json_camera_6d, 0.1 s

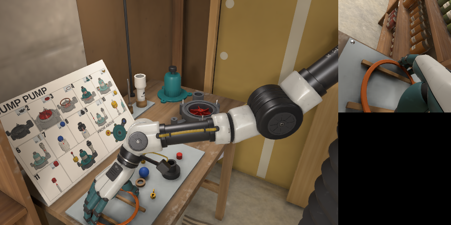R -145 256 717, -7 82 57, -72 35 -60, 96, tips 16 -23 117, 21 116 118, 4 116 120, -13 111 119, -28 106 101. Base. Camera 1410, 0 -85 -52
{"arm": {"position": [-0.145, 0.256, 0.717], "rotation": [0.688, 0.454, -0.566, -0.722, 0.352, -0.595], "gripper": 0.096, "thumb": [0.016, -0.023, 0.117], "index": [0.021, 0.116, 0.118], "middle": [0.004, 0.116, 0.120], "ring": [-0.013, 0.111, 0.119], "little": [-0.028, 0.106, 0.101]}, "base": [0.000, 0.000, 0.000]}

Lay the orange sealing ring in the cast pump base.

{"arm": {"position": [-0.144, 0.235, 0.706], "rotation": [0.687, 0.458, -0.564, -0.722, 0.347, -0.598], "gripper": 0.096, "thumb": [0.013, -0.018, 0.118], "index": [0.021, 0.107, 0.122], "middle": [0.004, 0.110, 0.122], "ring": [-0.013, 0.109, 0.120], "little": [-0.028, 0.106, 0.101]}, "base": [0.000, 0.000, 0.000]}
